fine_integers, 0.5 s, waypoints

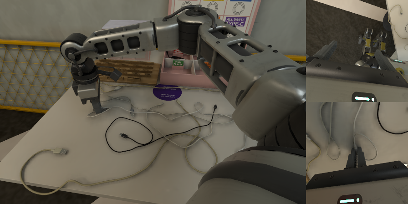R 500 -139 12, 0 0 -100, -90 43 0, 5. L 233 330 412, 0 0 -100, 0 -100 0, 110. Base. Head -40 42. Camera 104 -54 365, 57 -48 -67, -64 -77 0
50028,-13908,1209,-16689,26593,-10,494,23336,32978,41182,31402,28,30,11000,0,0,0,-6956,7327

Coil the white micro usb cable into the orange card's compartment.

56034,-3698,1722,-22512,20553,-867,0,23351,32979,41206,31393,17,33,11000,0,2,2,-6947,7324
